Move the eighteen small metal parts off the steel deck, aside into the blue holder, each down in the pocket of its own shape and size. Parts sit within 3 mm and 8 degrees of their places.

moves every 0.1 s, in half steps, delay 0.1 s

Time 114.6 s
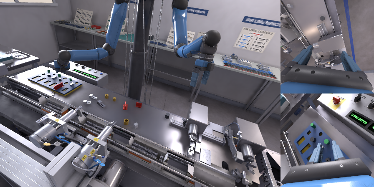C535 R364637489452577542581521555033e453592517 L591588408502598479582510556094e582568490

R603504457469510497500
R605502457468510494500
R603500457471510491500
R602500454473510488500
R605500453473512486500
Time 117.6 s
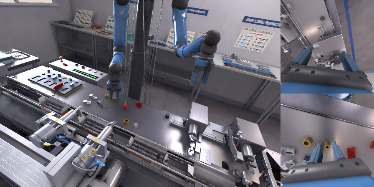C535 R474653440500600500600500499033e470594520 L591588408502598479582510556094e582568490

hold
hold
R500498500500500500467
hold
hold
R500500500
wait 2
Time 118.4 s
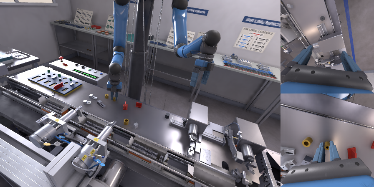C535 R474653440500600500600500499017e470594520 L591588408502598479582510556094e582568490

hold
hold
R500490500
R500476500
R500464500
R502456501
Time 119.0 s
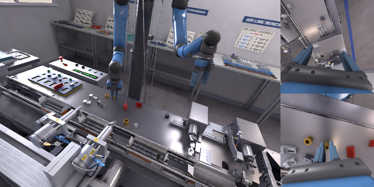C535 R474649440500600500600500499017e470594520 L591588408502598479582510556094e582568490

R502460501
R500474500
R500488500
hold
hold
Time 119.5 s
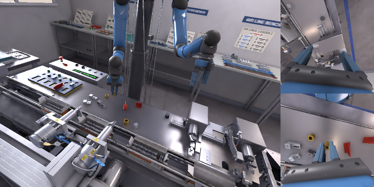C535 R474642440500600500600500499017e470594520 L591588408502598479582510556094e582568490

R476494509
R451488522
R426482532
R410478538500502500500
R403480544499504502500
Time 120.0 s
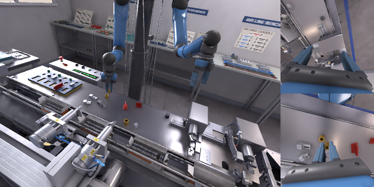C535 R462639445501600500600499499017e469594523 L591588408502598479582510556094e582568490

R401484545498504504500
R402490546498504504500
R401494545498504504500
R400498547500504504500
R401498545499504506500
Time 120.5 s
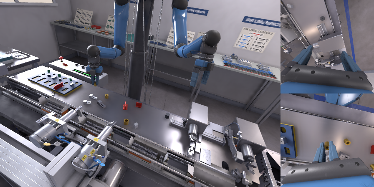C535 R435636458499600498600501495017e469595530 L591588408502598479582510556094e582568490

R399498544
R397500543500504504500
R395502543502504505500
R396504545502504505500
R395504547501504507500
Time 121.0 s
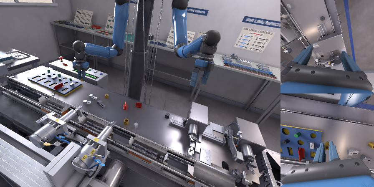C535 R407636470496600498600504492017e466595528 L591588408502598479582510556094e582568490

R396502550502504505500
R397500548502504505500
R396498545502504505500
R397498543504504506500
R396498541505504504500
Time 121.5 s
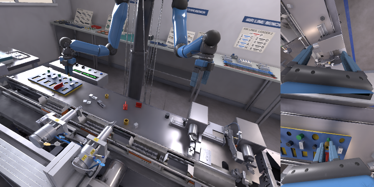C535 R379637483492600499599508488017e454593523 L591588408502598479582510556094e582568490

R396500541503504503500
R398502542503504503500
R400508542505502504500
R404516542503502503500
R425528534
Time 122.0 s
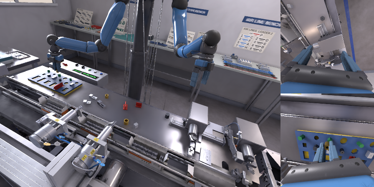C535 R352639495490599503598510486017e435587519 L591588408502598479582510556094e582568490

R451534522
R476526509
R493514501
R500508500
R502506501502500501500
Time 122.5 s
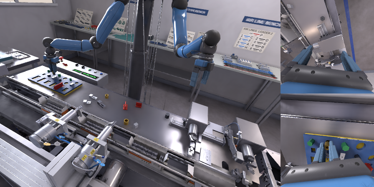C535 R343645499489599503598511485017e426583519 L591588408502598479582510556094e582568490

hold
R500500500
hold
hold
R500504500498500499500
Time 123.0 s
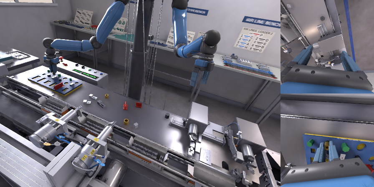C535 R343646499489599503598511485017e426583519 L591587408503598479582510556094e582568490

R500508500497500501500
R502506501
R504504500499500497500
R501510498499500488500
R496516498496500479500
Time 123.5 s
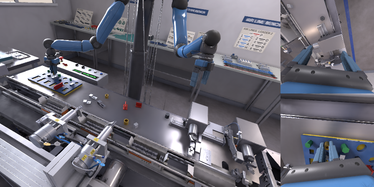C535 R343648499491600502598509485017e426583520 L591588408502598479582510556094e582568490

R497512501497500483500
hold
hold
R501502498
hold
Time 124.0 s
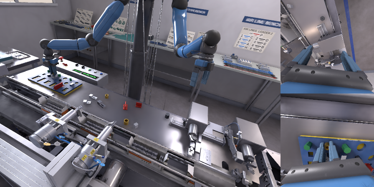C535 R343650499500600500599500485017e419578519 L591588408502598479582510556094e582568490

R501502498501500498514
R500502500501500498513
R500502500500500500500
hold
R500502500
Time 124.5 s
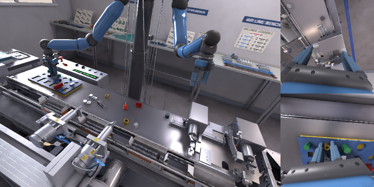C535 R343650499500600501599500485029e419578519 L591588408502598479582510556094e582568490

hold
R500496500
R502480501
R502466501
R500460500
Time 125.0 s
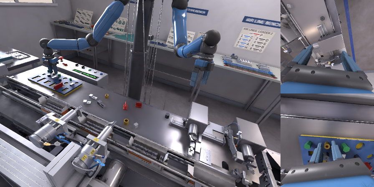C535 R343647499500600501599500485030e419579519 L591587408503598479582510556094e582568490

R500460500
R500476500
R500492500
hold
hold
hold
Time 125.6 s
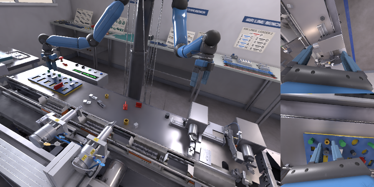C535 R343641499500600501599500485030e420579519 L591588408502598479582510556094e582568490

B505506500
B513516500
B521525501
B524529501
B524529501
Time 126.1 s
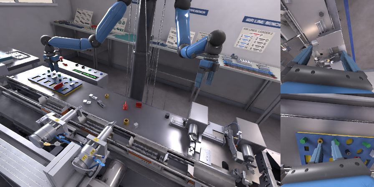C535 R351642495501600500599499485030e427579515 L598587404503598479582510556094e589568486

B519523501
B511513501
hold
hold
hold
